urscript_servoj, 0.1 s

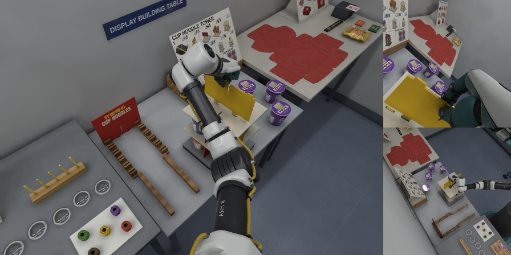R joints 34 47 76 -5 -98 60, 423 -677 412, -7 -17 -98, 7 -98 17, 0, tips 15 39 124, 23 53 125, 7 53 124, -10 43 56, -22 42 50. Torso joints 430. Base. Camera 42 -175 975, 44 -40 -80, -67 -74 0
servoj([0.5890, 0.8153, 1.3193, -0.0957, -1.7186, 1.0490])
rq_move(255)
set_thumb([0.015, 0.039, 0.124])
set_index([0.023, 0.053, 0.125])
set_middle([0.007, 0.053, 0.124])
set_ring([-0.010, 0.043, 0.056])
set_little([-0.022, 0.042, 0.050])
set_torso([0.430])
set_base([0.000, 0.000, 0.0000])

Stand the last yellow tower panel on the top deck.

servoj([0.5797, 0.8168, 1.3216, -0.0913, -1.7151, 1.0556])
set_thumb([0.017, 0.056, 0.117])
set_index([0.022, 0.045, 0.122])
set_middle([0.006, 0.045, 0.121])
set_ring([-0.010, 0.044, 0.056])
set_base([0.000, 0.000, 0.0002])
